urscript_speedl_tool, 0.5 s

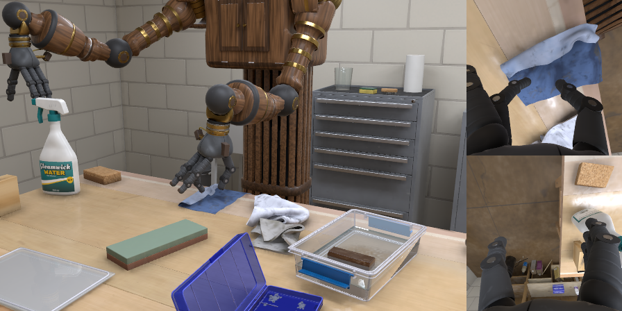R -616 180 1420, 0 100 0, 86 0 -51, 126, tips 0 -75 145, 23 74 147, 0 74 147, -23 74 147. L -59 391 1209, -11 99 8, 84 5 54, 41, tips 0 28 145, 23 -103 129, 0 -30 147, -23 -102 129. Camera 436, 0 25 97, 100 1 0

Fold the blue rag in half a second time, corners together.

speedl(in_tool([0.000, 0.000, 0.000, 0.00, 0.00, 0.00]), a=5) # right
rq_move(0) # right
set_thumb([0.000, 0.000, 0.000]) # right
set_index([0.000, 0.000, 0.000]) # right
set_middle([0.000, 0.000, 0.000]) # right
set_ring([0.000, 0.000, 0.000]) # right
speedl(in_tool([0.008, 0.020, -0.001, -0.01, 0.02, 0.60]), a=5) # left
rq_move(209) # left
set_thumb([0.000, -0.014, 0.000]) # left
set_index([0.000, 0.000, 0.000]) # left
set_middle([0.000, 0.014, 0.000]) # left
set_ring([0.000, 0.000, 0.000]) # left
